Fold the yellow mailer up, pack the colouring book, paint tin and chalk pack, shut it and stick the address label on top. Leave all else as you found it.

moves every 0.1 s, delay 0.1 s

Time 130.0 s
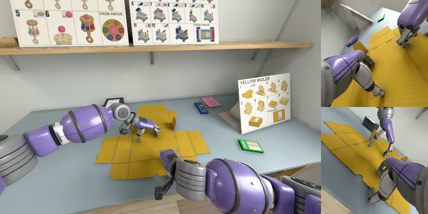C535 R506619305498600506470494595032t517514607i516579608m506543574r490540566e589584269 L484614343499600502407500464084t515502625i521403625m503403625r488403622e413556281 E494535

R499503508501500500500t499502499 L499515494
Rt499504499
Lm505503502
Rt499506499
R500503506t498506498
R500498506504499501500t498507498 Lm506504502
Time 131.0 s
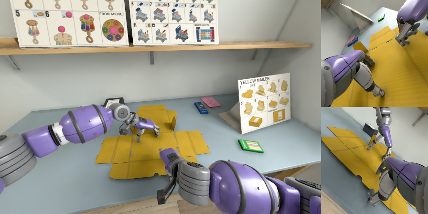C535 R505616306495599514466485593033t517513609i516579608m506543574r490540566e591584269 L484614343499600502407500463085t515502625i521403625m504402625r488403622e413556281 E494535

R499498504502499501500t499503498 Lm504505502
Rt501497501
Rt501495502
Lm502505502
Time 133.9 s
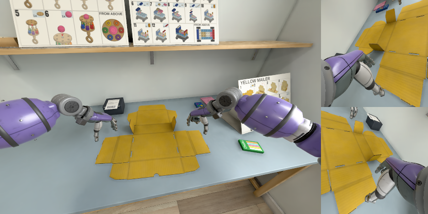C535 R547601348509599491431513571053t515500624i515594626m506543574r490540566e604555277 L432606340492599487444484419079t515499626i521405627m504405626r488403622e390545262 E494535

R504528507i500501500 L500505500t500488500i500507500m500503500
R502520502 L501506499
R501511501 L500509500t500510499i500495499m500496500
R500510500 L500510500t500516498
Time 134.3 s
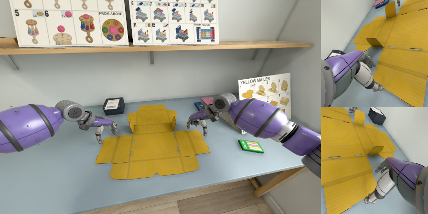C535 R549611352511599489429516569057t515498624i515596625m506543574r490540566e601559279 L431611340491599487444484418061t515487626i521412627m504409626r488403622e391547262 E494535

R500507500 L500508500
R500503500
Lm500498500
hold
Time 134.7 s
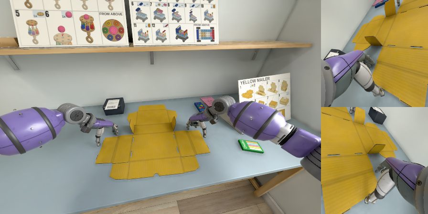C535 R550614352511599490429515569057t515498624i515596625m506543574r490540566e600560279 L431613341491599488444485418083t515502624i521404626m504405625r488403622e391548262 E494535

Lm500497500
R500503498 L500503498
R501502494 L501503494
R501502492 L501503491
R501502491 L501503490m500498501
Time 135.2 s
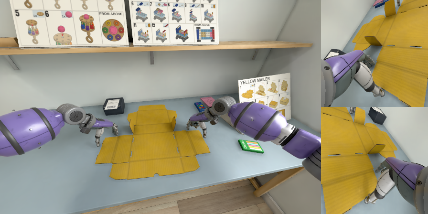C535 R550614351510599490429514569058t515498624i514597625m506543574r490540566e601560278 L432613340491599488444485418084t515502624i521404626m503403625r488403622e390548261 E494535

R501502490 L501503490
R501502490i501497501 L501503489m501501501
R501502492 L501503491m502503501
Ri502496501 L500503495i501500500m502504501
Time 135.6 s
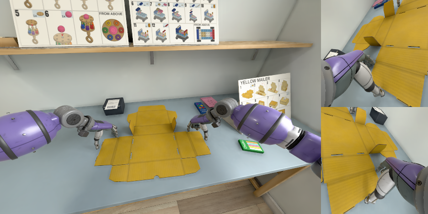C535 R550614348510599490429514569058t515498624i514599625m506543574r490540566e604559275 L432613336492599488444486418086t515502624i521404626m503400625r488403622e388548259 E494535

Ri502495501 Lm501505501
hold
Lm501505500
Ri501495501 Lm501506500
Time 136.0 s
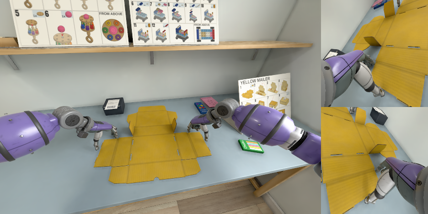C535 R550614347510599490429514569058t515498624i515597625m506543574r490540566e604559275 L432613336492599488444486418085t515502624i521403626m504401625r488403622e388548258 E494535

B495500500
Ri501495501 Li500501500 B483500500
B469500500
Ri502494501 B462500500
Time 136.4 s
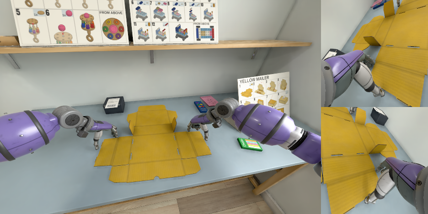C536 R550614347510599490429514569058t515498624i514597625m506543574r490540566e604559275 L432613335492599488444486418084t515502624i521403625m504405625r488403622e388548259 E494536

Li500502500 B464500500
Ri501496501 Lm500501501 B478500500
Lm500500501
Lm500498500
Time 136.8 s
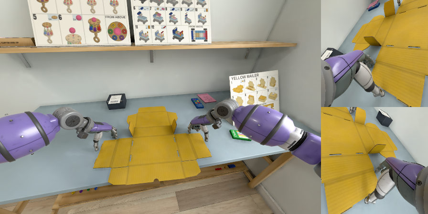C535 R550614347511599490429515569055t515498624i516593626m506543574r490540566e604560276 L432614336491599488444485418082t515502624i521404625m505406626r488403622e388548260 E494535

Ri499501500 Lm499497500
Ri498505499 Li500499500m498494500
Ri498506499 Lm498493500
Ri498507499 Lm499493500
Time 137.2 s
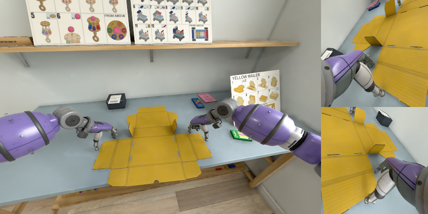C535 R550614347510599490429514569054t515498624i516591626m506543574r490540566e604559275 L432614335491599488444485418082t515502624i521404625m504407625r488403622e388548258 E494535

Ri498507499 Lm499493500
Ri498507498 Lm499493500
Ri499506498 Lm499493500
Lm500493500
R499492499500500500500i500505499 L501489500500500500500t500503500i500497500m500490500r500498500
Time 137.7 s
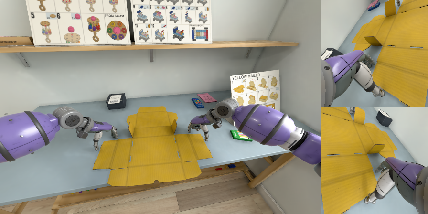C535 R550614347510599490429515569057t515498624i514595625m506543574r490540566e604559275 L432614335491599488444485418083t515502624i521404625m504405625r488403622e388548258 E494535

R497476495501501501500 L503469500500501500500
R493470488502503502500t501503500i501494501 L509460499501504499500m500499500r500498500
R489480479503504503500t501508501i501488502m500500498r500500498 L519468495501509499500t500501500m500504500
R486492473504505504500t500504500i500494501m500500501r500500501 L529480494501513498500
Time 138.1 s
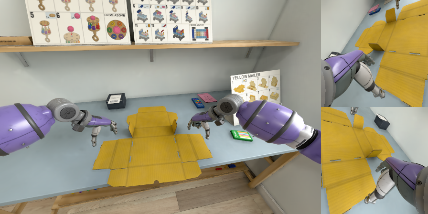C535 R548606344509599491430512571057t515498624i515598625m506543574r490540566e607557273 L434603335492599489442486420092t515505624i521401625m504396625r488401622e387545257 E494535

R483497469505506504500t500508501i500492501m500500499r500500499 L537488493502516497500m500503500
R482499467506506505500t499500500i500500499m500500501r500500501 L542494493502517497500t500499500i500501500r500501500e509500513
R482499467506506505500t500502499i500500499 L543497495502517498500e512500517
R482500467505506505500t500509500i500492500m500500499r500500499 L545500499502516498500t500497501i500502501m500502501
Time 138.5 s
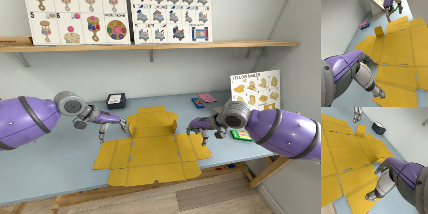C535 R541603331502600499436502577045t515506625i515588626m506543573r490540565e613556265 L449597332493600493425490435090t515506624i521401625m504401625r488401622e390544261 E494535

R481501468505506505500t500498499i500499497m500500501r500500501 L547504505501515498500t500499500i500501500r500501500
R477503467505506505500t500499496i500498492m500500501r500500501 L549508510501514498500t500498500i500502500r500502500
R474506468506506504500t500499492i500501492m500500501r500500501 L547512512501512499500t500493501i500504501m500502500
R469508474507506505500i500498492 L540519511501510499500t500499500i500501500m500500499e531510523
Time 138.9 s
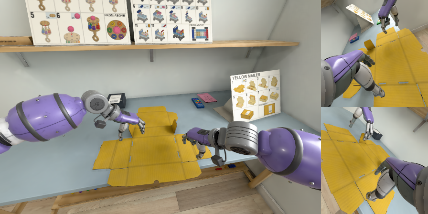C535 R532604317495600508444491582042t515507624i515585622m506543574r490540566e615558259 L470598334494600497411494454086t515503625i521403626m504403626r488402622e400547273 E494535

R463510482507507505500t500503492i500497494 L529530508500508499500t500496500i500503500m500501499
R461512488507507504500t500505491i500496493e471542509 L516532505500504499500t500503499i500499499
R461514486508506504500t500505497i500497500 L506527501
R467519478507505504500t500509498i501492498m500500497r500500498 L501521500501500500500
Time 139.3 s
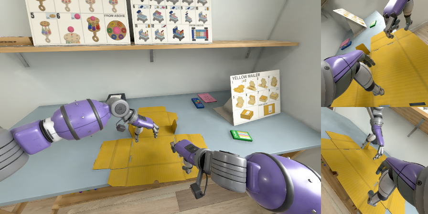C535 R517608308490598519453479586035t515511613i515581612m506543574r490540566e607573260 L483609337495600497407494465080t515500625i521406626m504404625r488403622e411553280 E494535

R477526467505504503500t500502497i500499498m500500499r500500499 L499519500t500501500i500499500
R486524470504503501500t500505499i501496498m500500499r500500499 L500515500m500500501
R494512486t500509498i501492497m500500497r500500497
R499503499t500497501i500502500m500500501r500500501 L498514499i500498500m500497501
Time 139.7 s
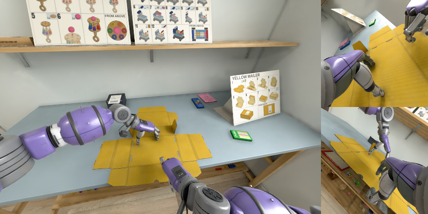C535 R506617297487595528460470586027t515517609i516576610m506543573r490540565e597588254 L484615339497600500406497465082t515503624i521405625m504406624r488403622e412557280 E494535

Rt501495497i500505498 Lm500496502
Rm500500503
Li499497500m499495502
Lm499494502
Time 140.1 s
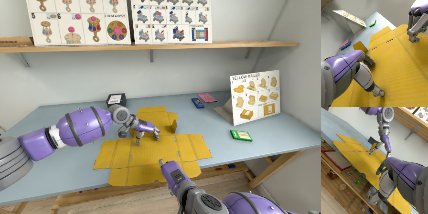C535 R505618297487595528460469586029t516516608i516577608m506543574r490540566e597589253 L484615338499600500406499465082t515502624i521406626m504406624r488403622e412557279 E494535

R501501503 Li499496500
Li499496499m499493502
R500500502 Li499496499
Lm499492502
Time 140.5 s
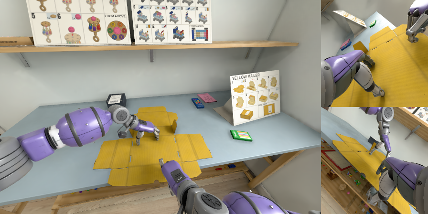C535 R506618297488595528460469586030t516516607i516578607m506543574r490540566e597589253 L484615338499600501406499465083t515502624i521403625m505407625r488403622e411557279 E494535

Li500501500
R500502502 Lm498491502
R500507505 Li501502500m498490502
R499511509e500499503 Lm498489502
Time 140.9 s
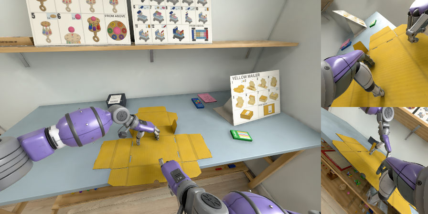C535 R505618297488595528460469586030t516516607i516578607m506543574r490540566e597589253 L484615338499600501406499465083t515502624i520403625m505407625r488403622e411557279 E494535

R499507512e500498506
R499502513e499498506 Lm498488502
R499501511e499499505
R500500508 Lm498487502
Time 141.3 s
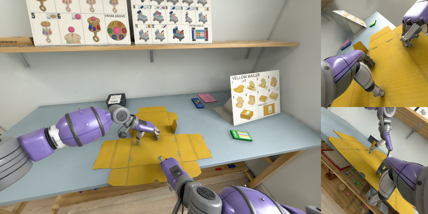C535 R505621302487595528460469586030t516516607i516578607m506543574r490540566e596588255 L484615338499600501406499465082t515502624i521404625m505406625r488403622e411557279 E494535

R500495505
R500490503t499500500 Lm497486502
R500486503
R500485505 Lm497485501
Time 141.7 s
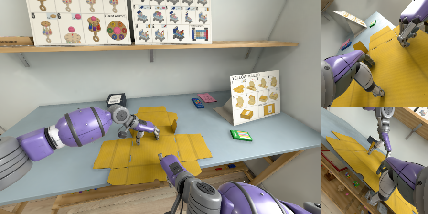C535 R505618303487595528460469586030t516515607i516578607m506543574r490540566e596588257 L484614338499600501406499465083t515502624i521404625m504406625r488403622e411557279 E494535

R500485508498501500500
R500485511496502499500 Lm497485501
R500485515494504497500t499502499 Lm497484501
R499486517492504496500
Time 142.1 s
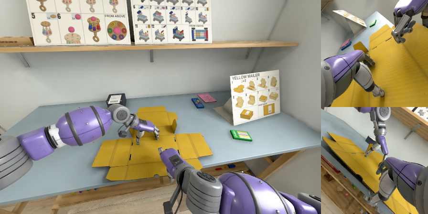C535 R505612306489596525462473588032t516514608i516578607m506543574r490540566e594587261 L484614339498600501407498464084t515503624i521404625m503403626r488403622e411557279 E494535

R499486521491505496500e484492527 Lm500488499
R498488525491505497500t499504498e483491527 Lt500497501i500502501m502496499
R498492528491505497500 Lt500492501i500505501m502501499
R499497528491504497500 Lt500486501i500508501m502504500
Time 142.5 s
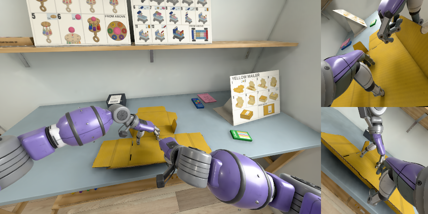C535 R505607313495599513467486593031t516515608i516578607m506543574r490540566e588585271 L484614339498600501407498464086t515502625i521404625m502398625r488403622e412557280 E494535

R499499526494503498500t499503498 Lt500483501i499510502m502505501
R498500522 Lt500486501i499509501
R499500515 Lt500495500i499506501m502504501
Lt500502500i500503500m502503501
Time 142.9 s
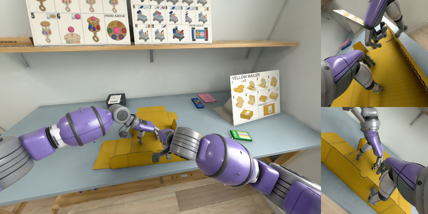C535 R504606322498600507470493595029t516516607i516578607m506543574r490540566e583583276 L484615339498600500407499464073t515491626i521406626m502400625r488403622e412557279 E494535

Lt500504500i500502500m502502501
R500501503 Lt500506500i500501500
Rt499501499 Lt500507499i499500500
R500501505500499500500t499500499 Lt500507499i500499500m502501501
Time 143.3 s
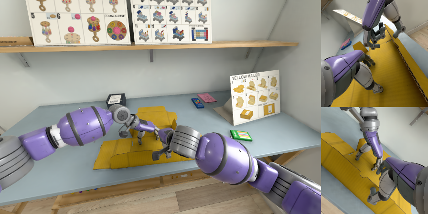C535 R504606322498600507470493595029t516517607i516578607m506543574r490540566e582583277 L484615339498600501407499464077t515495626i521406626m502400624r488403622e412557279 E494535

R501502508
R500506515500499500500 L498513497t500505499i500499500m502505501
R499510520 Lm502507501
R499512520t499500499 Lm503508502
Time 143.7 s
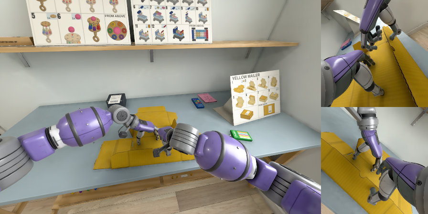C535 R504607326498600507469493595029t516516607i516578607m506543574r490540566e582582277 L484615339499600501407499464085t515501624i521405625m502399624r488403622e412557279 E494535

R499512517 Li499498500m503508502
R500512514 Lm503509502
R500513512 Lm504510502
R500512510 Lm504511502
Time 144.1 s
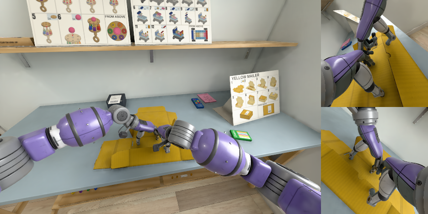C535 R503610331498600506468493595032t517513608i516578607m506543574r490540566e581582279 L484615339499600501407499464086t515503624i520405626m502400625r488403622e412557280 E494535

R501510507t498504498
R502504496t498505498e505500498 Lm504511502
R503496485t497505498e508499496 Li501499500m504512502
R503492477t498503498
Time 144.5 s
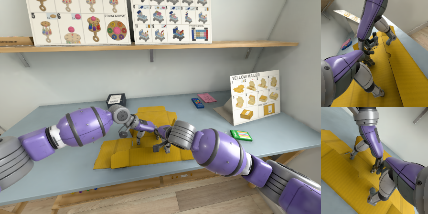C535 R504609329498600506469494595029t516517607i516578607m506543574r490540566e581582278 L484614339499600501407500464085t515503624i521404626m504401624r488403622e412557279 E494535

R504493472 Lm502512502
R504500470
R504505471t500498500 Lm502512502
R502505482 Lm502513502
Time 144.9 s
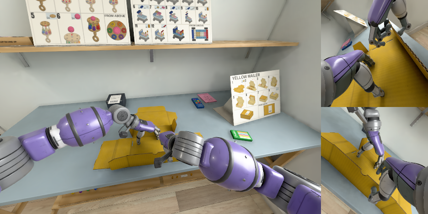C535 R505607317497600507469493595026t515519606i516578607m506543574r490540566e584583275 L484615339499600501407500464085t515503624i521403626m504402624r488403622e412557279 E494535

Rt501497501
Li500501500
hold
Lm502513502
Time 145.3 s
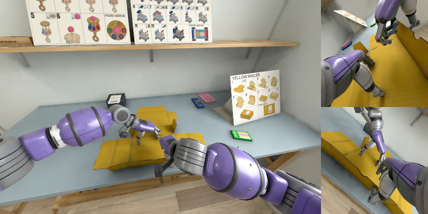C535 R505608314498600507469493595029t515516607i516578607m506543574r490540566e585584272 L484615339499600501407500464085t515503624i521404626m504402625r488403622e412557279 E494535

hold
R500501500 Lm502514503
R499501499
hold
hold
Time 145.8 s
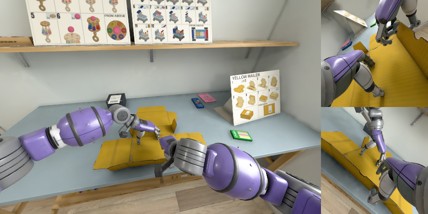C535 R505608313498600507469493595030t516516607i516578607m506543574r490540566e585585272 L484614339499600502407500464085t515503624i521404626m504403625r488403622e412557279 E494535

Lm501514501
hold
R501491500t500499501i499501501 L497508493t500497500m500503500r500502500
R503474500500498500500e501488512 L500497490496502504500t501492501i500503500m500502500
R508469497499495500500t500497503i499503504 L505491487497503503500t501484501i500509501m501503500r500504500
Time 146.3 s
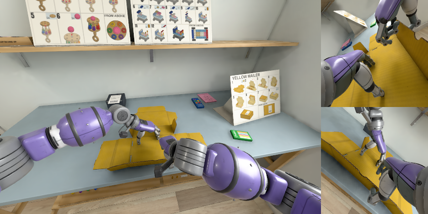C535 R506607313498600507469493595030t516516607i516578608m506543574r490540566e585584273 L484614338499600501407499464083t515502624i521404626m503405625r488404622e411557279 E494535

R516477494499493499500t499497503 L512489485499504501500t501474500i499515501m501507500
R522489492499490499500t500496505i500504505 L516493482500504500500t501475498i499514500m500508500r500506500e500495501
R525495492499488499500i500502504 L517497481500504499500t499509499i500496499m500501500r500502500e500497501
R526498493499488499500t500496506i500504506 L513502485500503499500t499515500i501496499m500504500r500506500
